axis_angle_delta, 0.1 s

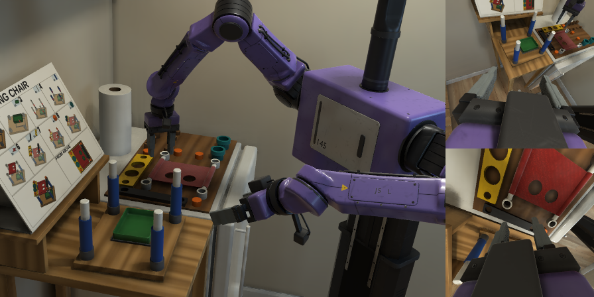R 344 -503 996, 0 -2 -100, -99 17 0, 50. L 474 46 1139, 20 -79 -57, -97 -24 0, 94. Base. Camera 1059 784 1735, -53 -72 -44, -82 56 7

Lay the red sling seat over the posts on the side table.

right position: -3.1 -0.7 -2.1; rotation: 0.04 -0.02 -1.00 12.5
left position: 0.0 0.0 0.0
base: 0.0 0.0 0.0
